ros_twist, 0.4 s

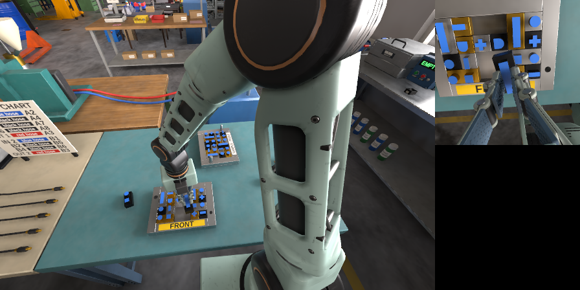R 298 215 120, -1 -1 -100, 23 -97 1, 12. Base. Camera 0 129 702, 69 -6 -72, -8 -100 0

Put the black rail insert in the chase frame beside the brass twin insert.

twist: {linear: {x: -0.019, y: 0.088, z: -0.041}, angular: {x: -0.01, y: -0.01, z: -0.40}}
gripper: {position: 0.000}
cmd_vel: {linear: {x: 0.000, y: 0.000}, angular: {z: 0.000}}
